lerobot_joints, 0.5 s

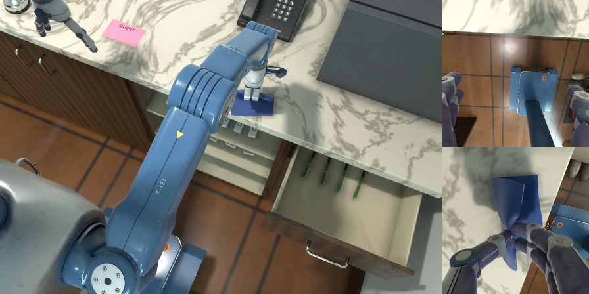R joints 118 4 61 -2 -56 161, 672 -259 273, -1 -1 -100, -96 -29 1, 0, tips 0 -10 146, 12 4 147, -12 5 148. L joints 154 0 97 0 -55 90, 546 225 422, 0 0 -100, 0 -100 0, 126, tips 0 75 145, 12 -74 147, -12 -74 147. Torso joints 768. Camera 108 -401 1208, 36 15 -92, 40 -92 0
{"right_j1.pos": 118.2, "right_j2.pos": 3.7, "right_j3.pos": 61.1, "right_j4.pos": -2.4, "right_j5.pos": -56.3, "right_j6.pos": 161.3, "right_grip.pos": 0, "right_thumb_x.pos": 0.0, "right_thumb_y.pos": -10.2, "right_thumb_z.pos": 146.3, "right_index_x.pos": 11.5, "right_index_y.pos": 4.4, "right_index_z.pos": 147.3, "right_middle_x.pos": -11.5, "right_middle_y.pos": 4.7, "right_middle_z.pos": 147.6, "left_j1.pos": 153.7, "left_j2.pos": 0.0, "left_j3.pos": 97.3, "left_j4.pos": 0.0, "left_j5.pos": -55.4, "left_j6.pos": 90.0, "left_grip.pos": 100, "left_thumb_x.pos": 0.0, "left_thumb_y.pos": 75.1, "left_thumb_z.pos": 145.4, "left_index_x.pos": 11.5, "left_index_y.pos": -74.1, "left_index_z.pos": 146.5, "left_middle_x.pos": -11.5, "left_middle_y.pos": -74.1, "left_middle_z.pos": 146.5, "t1.pos": 767.6}

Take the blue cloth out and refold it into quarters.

{"right_j1.pos": 122.6, "right_j2.pos": 5.1, "right_j3.pos": 70.7, "right_j4.pos": -2.6, "right_j5.pos": -48.1, "right_j6.pos": 158.9, "right_grip.pos": 0, "right_thumb_x.pos": 0.0, "right_thumb_y.pos": 2.3, "right_thumb_z.pos": 140.8, "right_index_x.pos": 11.5, "right_index_y.pos": -4.8, "right_index_z.pos": 143.1, "right_middle_x.pos": -11.5, "right_middle_y.pos": -4.7, "right_middle_z.pos": 143.2, "left_j1.pos": 153.9, "left_j2.pos": 0.0, "left_j3.pos": 97.6, "left_j4.pos": 0.0, "left_j5.pos": -55.3, "left_j6.pos": 90.0, "left_grip.pos": 100, "left_thumb_x.pos": 0.0, "left_thumb_y.pos": 75.2, "left_thumb_z.pos": 145.4, "left_index_x.pos": 11.5, "left_index_y.pos": -74.1, "left_index_z.pos": 146.5, "left_middle_x.pos": -11.5, "left_middle_y.pos": -74.1, "left_middle_z.pos": 146.5, "t1.pos": 767.6}
